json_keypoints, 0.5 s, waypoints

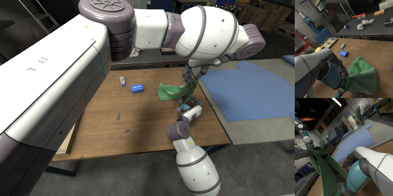R 605 -296 872, 95 -6 -31, -6 -100 0, 50, tips 21 22 153, 30 93 154, 5 93 154. L 633 -292 1018, 0 -1 -100, -48 -88 0, 0, tips 17 -49 152, 31 -65 154, 6 -70 155. Base. Head -6 50. Camera 203 -8 1413, 63 -6 -77, -10 -100 0
{"right": {"points": [491.3, -289.4, 909.0, 607.3, -261.0, 871.8, 603.2, -331.0, 871.8], "thumb": [21.3, 22.5, 152.8], "index": [30.1, 93.0, 154.4], "middle": [5.5, 93.0, 154.2]}, "left": {"points": [633.4, -290.9, 1138.3, 628.5, -300.3, 1018.3, 638.0, -282.7, 1018.2], "thumb": [16.5, -48.9, 152.0], "index": [30.9, -65.2, 153.8], "middle": [5.6, -69.7, 154.5]}, "base": [0.0, 0.0, 0.000], "head": [-0.099, 0.881]}

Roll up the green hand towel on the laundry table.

{"right": {"points": [494.0, -289.8, 907.0, 609.7, -265.4, 869.8, 606.1, -327.4, 869.8], "thumb": [21.5, 26.9, 152.8], "index": [30.1, 88.9, 153.9], "middle": [5.5, 88.1, 154.1]}, "left": {"points": [633.5, -290.8, 1138.2, 628.7, -300.2, 1018.3, 638.1, -282.6, 1018.2], "thumb": [23.8, -73.6, 141.7], "index": [29.0, -49.8, 146.8], "middle": [6.3, -59.4, 149.8]}, "base": [-0.1, 0.0, 0.000]}
